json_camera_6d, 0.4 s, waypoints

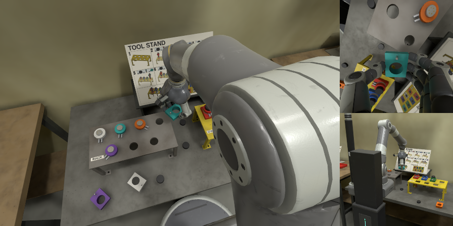R 24 -15 710, 0 54 84, -67 -63 40, 53, tips 0 -39 176, 30 37 178, 0 37 178, -30 37 178. Base. Camera 839, 0 -54 -84
{"arm": {"position": [0.024, -0.015, 0.710], "rotation": [-0.746, 0.557, -0.365, -0.666, -0.627, 0.404], "gripper": 0.053, "thumb": [0.000, -0.039, 0.176], "index": [0.030, 0.037, 0.178], "middle": [0.000, 0.037, 0.178], "ring": [-0.030, 0.037, 0.178]}, "base": [0.000, 0.000, 0.000]}

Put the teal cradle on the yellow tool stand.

{"arm": {"position": [0.172, -0.042, 0.725], "rotation": [-0.415, 0.766, -0.491, -0.910, -0.345, 0.230], "gripper": 0.038, "thumb": [0.000, -0.024, 0.172], "index": [0.030, 0.028, 0.177], "middle": [0.000, 0.029, 0.177], "ring": [-0.030, 0.028, 0.177]}, "base": [0.000, 0.000, 0.000]}
